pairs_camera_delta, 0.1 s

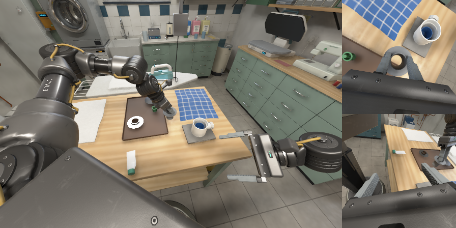R 181 136 369, -88 21 43, -6 -94 33, 110. L -4 -27 639, 45 43 78, 47 63 -62, 41. Base. Camera 621, 0 -69 -72

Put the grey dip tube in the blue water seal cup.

R: position x=+0 y=+0 z=+0 | L: position x=+59 y=+3 z=-12 rotation rx=+0.0 ry=+1.8 rz=+1.8 grip=-9 | base forward=+0 left=+0 turn_left=+0.0
